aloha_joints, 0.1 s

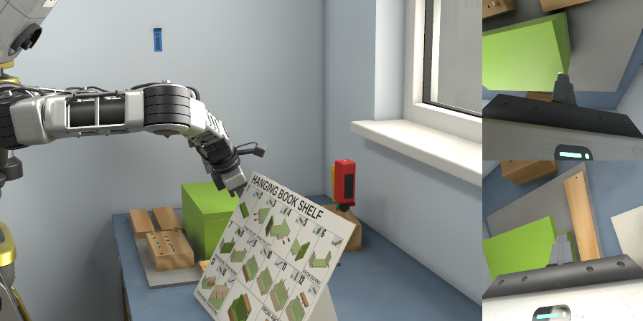R joints 97 39 -114 95 -109 47 83, 563 -148 159, 47 17 -86, -19 -94 -29, 0. L joints 75 31 -71 64 82 -78 -4, 602 182 172, 17 -25 -95, 56 82 -12, 0. Torso joints 443. Base. Camera -93 -1554 613, 41 89 -22, 91 -42 -3
[1.312, 0.546, -1.239, 1.115, 1.423, -1.363, -0.066, 0.00, 1.695, 0.675, -1.996, 1.666, -1.906, 0.812, 1.448, 0.00, 0.443, 0.000, 0.000, 0.000]

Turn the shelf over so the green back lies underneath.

[1.271, 0.539, -1.208, 1.023, 1.437, -1.315, 0.011, 0.00, 1.634, 0.655, -2.019, 1.638, -1.989, 0.754, 1.475, 0.00, 0.442, 0.000, 0.000, 0.000]
